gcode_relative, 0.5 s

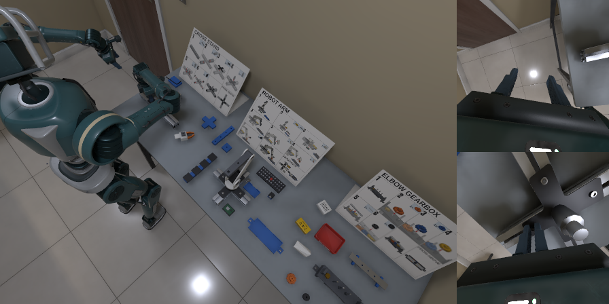R 454 44 62, 0 1 -100, -54 -84 -1, 9. L 494 276 169, 34 4 -94, -62 -74 -26, 60. Base. Camera -97 -740 1158, 41 20 -89, 53 -85 5

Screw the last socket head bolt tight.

T1 G91 G1 X-0.4 Y-0.1 Z0.0 A0.0 B0.0 C12.4 S17.6
